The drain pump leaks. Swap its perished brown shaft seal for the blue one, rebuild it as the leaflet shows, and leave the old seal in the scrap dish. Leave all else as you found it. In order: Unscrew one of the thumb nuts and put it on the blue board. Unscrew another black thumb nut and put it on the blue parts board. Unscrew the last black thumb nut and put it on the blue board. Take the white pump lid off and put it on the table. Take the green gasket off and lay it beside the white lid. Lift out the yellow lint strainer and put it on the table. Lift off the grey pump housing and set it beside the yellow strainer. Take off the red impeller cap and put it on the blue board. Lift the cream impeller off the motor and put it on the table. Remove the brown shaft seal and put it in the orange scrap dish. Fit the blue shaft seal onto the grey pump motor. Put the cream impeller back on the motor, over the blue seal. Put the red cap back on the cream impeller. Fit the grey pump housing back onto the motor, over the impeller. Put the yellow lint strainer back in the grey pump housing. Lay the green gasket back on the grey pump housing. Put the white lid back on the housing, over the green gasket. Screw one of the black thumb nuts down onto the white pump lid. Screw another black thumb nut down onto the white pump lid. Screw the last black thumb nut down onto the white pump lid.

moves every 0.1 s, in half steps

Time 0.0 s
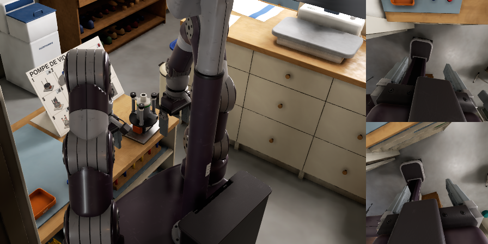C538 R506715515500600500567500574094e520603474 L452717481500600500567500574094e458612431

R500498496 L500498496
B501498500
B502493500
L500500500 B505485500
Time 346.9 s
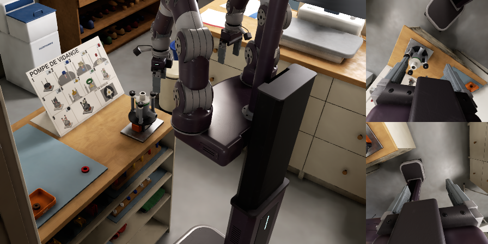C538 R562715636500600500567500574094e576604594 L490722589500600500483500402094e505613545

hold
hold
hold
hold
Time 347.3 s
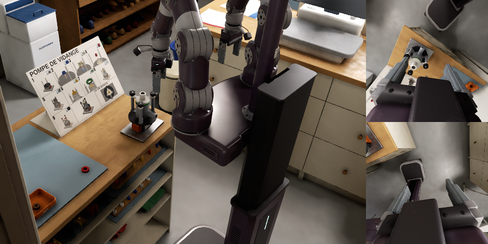C538 R562715636500600500567500574094e576604594 L490722589500600500483500402094e505613545

done
